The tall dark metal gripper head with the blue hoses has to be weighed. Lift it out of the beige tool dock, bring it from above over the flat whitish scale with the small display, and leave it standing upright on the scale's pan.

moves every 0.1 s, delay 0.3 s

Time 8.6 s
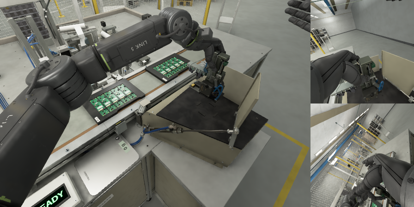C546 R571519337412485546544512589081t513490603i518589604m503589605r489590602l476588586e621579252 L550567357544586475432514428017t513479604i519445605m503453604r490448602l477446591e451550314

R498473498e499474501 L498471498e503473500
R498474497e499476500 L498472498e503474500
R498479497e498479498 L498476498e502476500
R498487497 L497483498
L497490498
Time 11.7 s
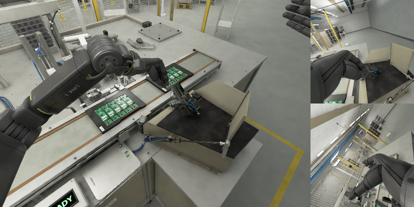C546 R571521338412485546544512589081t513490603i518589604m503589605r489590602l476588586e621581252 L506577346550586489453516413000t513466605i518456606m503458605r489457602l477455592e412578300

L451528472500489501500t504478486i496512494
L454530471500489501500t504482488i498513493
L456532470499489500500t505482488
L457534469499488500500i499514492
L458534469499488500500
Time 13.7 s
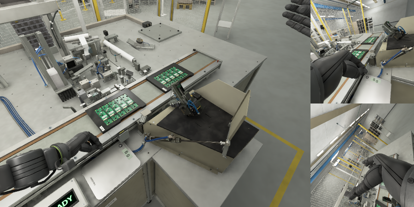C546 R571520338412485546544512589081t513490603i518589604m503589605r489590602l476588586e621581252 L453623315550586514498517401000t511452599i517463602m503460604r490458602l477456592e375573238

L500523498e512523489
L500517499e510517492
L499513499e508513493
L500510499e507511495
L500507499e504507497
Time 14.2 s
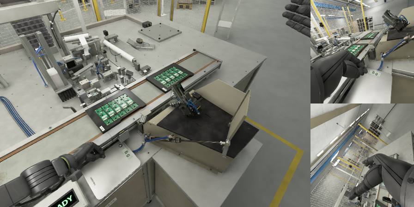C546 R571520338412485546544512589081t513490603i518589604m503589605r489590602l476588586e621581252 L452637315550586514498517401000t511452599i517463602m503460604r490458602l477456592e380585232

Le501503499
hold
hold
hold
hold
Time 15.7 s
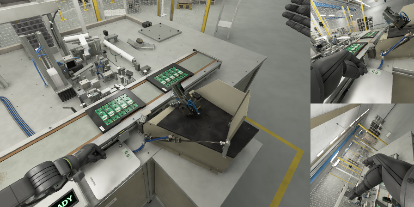C546 R571520338412485546544512589081t513490603i518589604m503589605r489590602l476588586e621581252 L452637317550586514498517401000t511452599i517463602m503460604r490458602l477456592e382589231

L528457541498509496500t501522506i501485504m500490502r500492500l500493500
L535462543498510495500t501519506i501487504m500493502r500497500l500497500
L540467544498511495500t501524506i501482504m500488502r500492500l500493500
L543469544498511495500t501519507i501486505m500493502r500499500l500499500
L544470544498511494500t501525507i501482505m500490502r500495500l500494500
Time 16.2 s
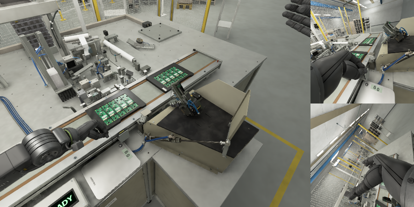C546 R571520338412485546545512589081t513490603i518589604m503589605r489590602l476588586e621581252 L458619329553584508491515402000t511453598i517463601m503457603r490452602l477450592e382588246

L545471544498511494500t501521508i501485506m500492503r500501500l500499500
L545471545498511495500t501527508i501482506m500487503r500494500l500494500
L545471545498511495500t501522508i501484506m500492503r500501500l500501500
L544471545498510495500t501527508i501482506m500490503r500495500l500496500
L544472545498510495500t502520507i501484506m500496502r500502500l500502500e555487551
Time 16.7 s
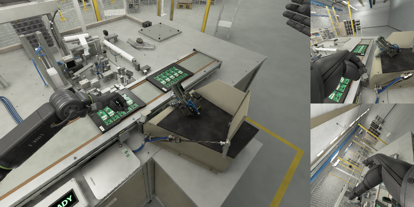C546 R571520338412485546545512589081t513490603i518589604m503589605r489590602l476588586e621581252 L478605350560580494475512404000t511453597i517462599m503455602r489446602l477443592e400595277

L546473545498510495500t502512501i500490501m501494500r500496500l500496500
L547476544498509495500t501502500i499497500m501498500r500501500l501500500
L547484539499507496500t500507500i499493500m500493500r500494500l501494500
L545493532499505497500t500511500i500490500m500489500r500490500l500490500
L537504521t500512500i500489500m500489500l500491500
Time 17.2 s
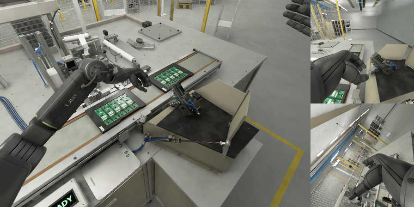C546 R571520338412485546545512589081t513490603i518589604m503589605r489590602l476588586e621581252 L495594367563575482462510408018t512476604i518445605m503445605r489443602l476442592e417590295

L527511510m500492500r500492500
L515512502l500497500
hold
L501503499l500498500
hold
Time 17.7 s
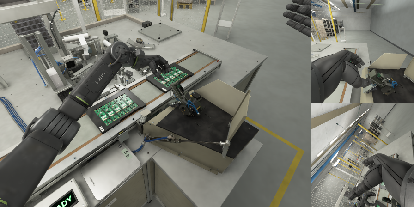C546 R571520338412485546545512589081t513490603i518589604m503589605r489590602l476588586e621581251 L513592379565572475455510411045t513490604i518432605m503432605r489432602l477431592e438583306

hold
hold
L504507498
L509516497e504501500
L515524495e506503499
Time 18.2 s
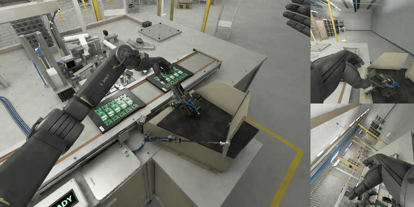C546 R571520338412485546544512589081t513490603i518589604m503589605r489590602l476588586e621581251 L514593379565572476455511411047t513491604i518431605m503431605r489431602l477429592e439583306

L519528493e506503499
L520528491e507505498
L519525490e509508497
L516521490
L512516491
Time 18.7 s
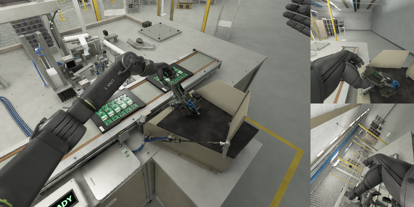C546 R571520338412485546544512589081t513490603i518589604m503589605r489590602l476588586e621581252 L520602378565572476455511411047t513491604i518431605m503431605r489431602l477429592e441585306

L507509494
hold
hold
Lt500496500i500503500m500503500r500503500l500503500
Lt500494500i500505500m500505500r500505500l500505500
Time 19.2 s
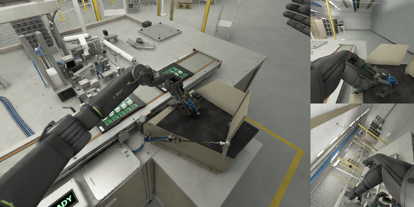C546 R571520338412485546544512589081t513490603i518589604m503589605r489590602l476588586e621581252 L526609375565572476455511411047t513491604i518431605m503431605r489431602l477429592e443587305

Li500505500r500505500
Lt500496500i500505500m500505500r500505500l500505500
Lt500496500i500505500m500505500r500505500l500505500
Li500505500m500505500r500505500l500505500
Lt500497500i500505500m500505500r500505500l500505500
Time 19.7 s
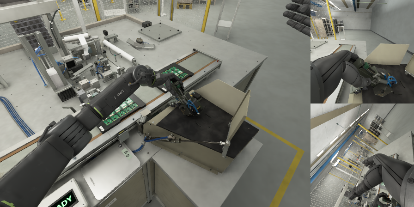C546 R571520338412485546544512589081t513490603i518589604m503589605r489590602l476588586e621581252 L526609375565572476456511411036t513485604i518436605m503436605r489436602l477434592e443587304

Lt500497500i500505500m500505500r500505500l500505500
Lt500496500i500505500m500505500r500505500l500505500
Lt500501500i500505500m500505500r500506500l500505500
Li501500500m500505500r500501500l500505500
L499500498i500499500m500505500l501501500
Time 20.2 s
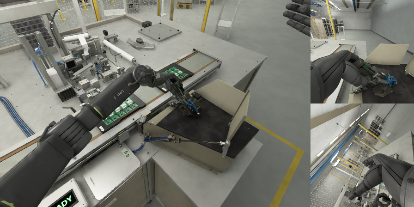C546 R571520338412485546544512589081t513490603i518589604m503589605r489590602l476588586e621581252 L526609375565572476456511411025t513482604i518444605m503444605r489443602l477442592e443587305

Lm500505500
Lm500505500
Lt500498500i500501500m500501500r500501499l500501500
Lt501485497i500508498m500503498r500503499
Lt502472491i499515495m500506496r500504499
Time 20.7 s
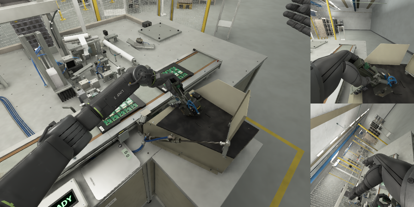C546 R571520338412485546544512589081t513490603i518589604m503589605r489590602l476588586e621581252 L526609375565572476456511411024t513483604i518443605m503449606r489444603l477444592e443587304

Lt503465486i499518493m501509495r501504499l501502499
Lr501505499l501503499
Lt503467486i500518493m501511495
hold
L498498500t503467486r500506498l501501500
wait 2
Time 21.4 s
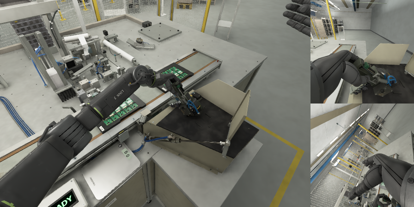C546 R571520338412485546544512589081t513490603i518589604m503589605r489590602l476588586e621581252 L526609375565572476455510411019t514480604i519446605m504450605r490445602l476447591e443587304

L500496498502499502500
L503494496504499504500
L507491492507499508500e496490505
L511490489509500511500e495484507
L514489486511500513500e497483508
L516490485512500515500
L518490484512500516500l502501500
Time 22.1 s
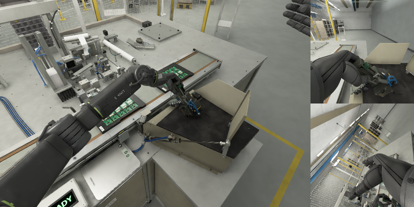C546 R571520338412485546544512589081t513490603i518589604m503589605r489590602l476588586e621581251 L528608374560577480455512411019t514480604i519446605m504450605r489445602l476447591e441585305

L519492483513500517500
L520493482513500517500
L520495482513500517500
L520497482513500517500
L518498484512500516500
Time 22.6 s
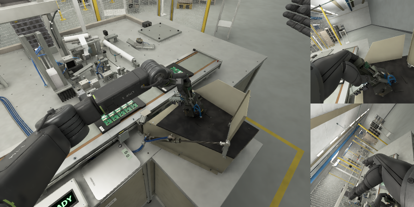C546 R571520338412485546544512589081t513490603i518589604m503589605r489590602l476588586e621581251 L534605369543590493452516414019t514480604i519446605m504450605r489445602l477448591e443580308

L516499485511500514500
L514500487510500512500
L511501489508500509500
L508502492506500507500t499475492i498514495m500508497r500503499e512494501
Lt500491498i499505499m500503499r500501500l501500500e507495501
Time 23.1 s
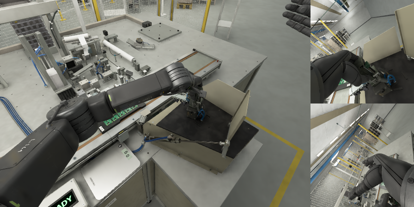C546 R571520338412485546544512589081t513490603i518589604m503589605r489590602l476588586e621581252 L542604363518598512447520417018t515480604i519446605m504451605r489446602l477448591e452575310

L501502498t500501500i500499500m500499500r500499500l500499500
Lt500501500i501499500l500498500
Lt500501500i501498500m500498500r500498500l500497500
Lt500502500i501498500m500497500r500497500l500497500
Lt500504500i500494500m500492500r500494500l501493500
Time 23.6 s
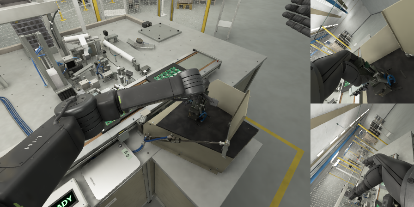C546 R571520338412485546544512589081t513490603i518589604m503589605r489590602l476588586e621581252 L545605361510598519446521419021t515481604i518445605m504450605r489445602l477448591e455573311

Lt499507500i500491500m500487500r500491500l500489500
Lt498504500i499493500r500493500l501490500
Lt498501500i499497500m499493500l500493500
hold
hold
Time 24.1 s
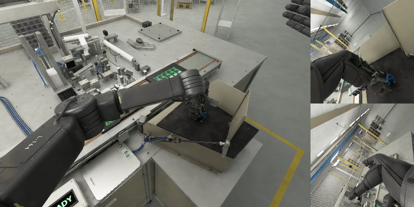C546 R571520338412485546544512589081t513490603i518589604m503589605r489590602l476588586e621581252 L545605361510598518446521419036t515487604i519437605m504439605r489437602l477438592e455573310

L499500499499500499500
L498500499495501495500
L497500500491502489500
L496501500488503485500
L496501501486504483500
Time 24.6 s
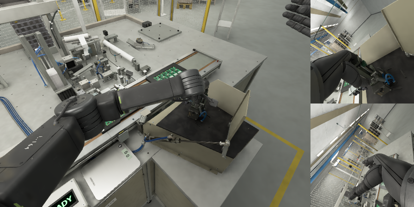C546 R571520338412485546544512589081t513490603i518589604m503589605r489590602l476588586e621581252 L545605361511598517446521418038t513487604i518436605m503435605r489435602l477433592e455573310

L496501501486503483500
L497501501485503483500
L497501501485503483500
L497501501486503484500
L497501500491502488500
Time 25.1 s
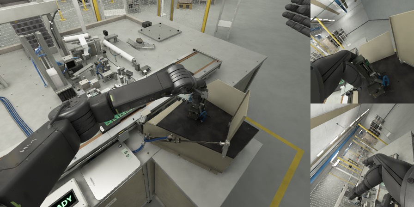C546 R571520338412485546544512589081t513490603i518589604m503589605r489590602l476588586e621581252 L545606361532595498446517417038t513487604i518436605m503435605r489435602l477433592e450577309

hold
hold
L499499499
hold
hold
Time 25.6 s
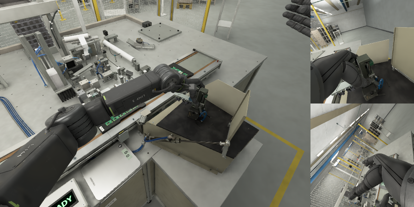C546 R571520338412485546544512589081t513490603i518589604m503589605r489590602l476588586e621581252 L545606361547587484446514417038t513487604i518436605m503435605r489435602l477433592e448580308

L499498500500498499500t500497500i500502500m500501500r500501500l500501500
L498497500499495499500t500491499i500505499m500503499r500502500l500502500
L498497501499493499500t500497500i500502500m500501500
L498497501499493499500t501487498i500507499m500504499
Lt500502501i500499501m500501501r500501500
L499498500m500501500
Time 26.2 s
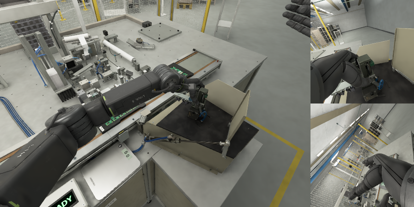C546 R571520338412485546544512589081t513490603i518589604m503589605r489590602l476588586e621581252 L545606361549586485449514415031t513482604i518439605m503437605r489436602l477435592e447580308

L499498500t500505501
Lt500501500i500504500m500503500r500502500l500503500
Li500507500m500505500r500505500l500506500
hold
Lt500499500i500507500m500505500r500504500l500505500
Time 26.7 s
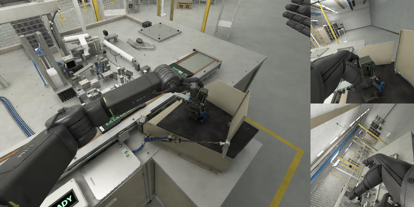C546 R571520338412485546544512589081t513490603i518589604m503589605r489590602l476588586e621581252 L545605362550585486454513412031t513483605i518439606m503438605r489437602l477435592e448581308

Li500507500m500505500r500504500l500505500
Li500502499m500505500r500504500l500505500
Lm500505500r500504500l500505500
Lm500505500r500504500l500505500
Lm500505500r500504500l501500500
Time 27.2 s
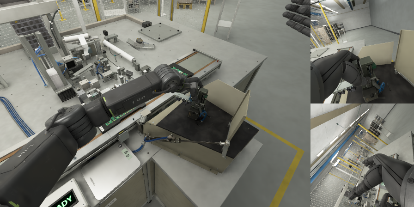C546 R571520338412485546544512589081t513490603i518589604m503589605r489590602l476588586e621581252 L545605362550585486454513412025t513484605i518447606m503446605r489444602l476443592e448581308

Lm500505500r500505500
Lm500505500r500501500
Lm500505500r500499500
Lt500490498i500502499m500502499r500502499
Lt502477494i499509497m500504497r501503499l500501500
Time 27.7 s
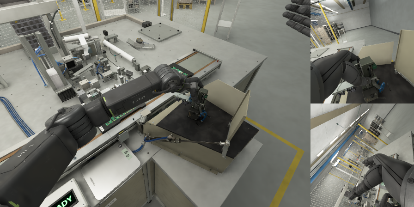C546 R571520338412485546544512589081t513490603i518589604m503589605r489590602l476588586e621581252 L545605362550585486453513413022t513484605i518446605m503453606r489448602l477446592e448580308

Lt503466488i499516495m501507495r501504499
Lt504464486i499519493m501509495r501505498
Lt504465486i499521492m501510495l500502500
L498495498i499522491m500511495r500505498
L498490499t502473490i500518493m500508496r500503499
